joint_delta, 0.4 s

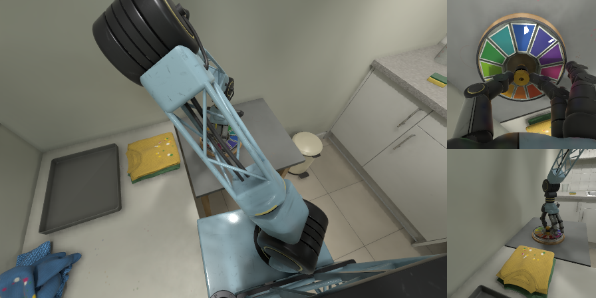R joints -45 41 -50 120 50 41 166, 614 53 78, 1 1 -100, -91 42 0, 26, tips 0 -26 176, 30 95 176, 0 24 178, -30 95 176. Torso joints 505. Camera 10 186 825, 55 -13 -83, -23 -97 0

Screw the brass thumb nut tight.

R500500500500500500500510t500495500i500500500m500505500r500501500
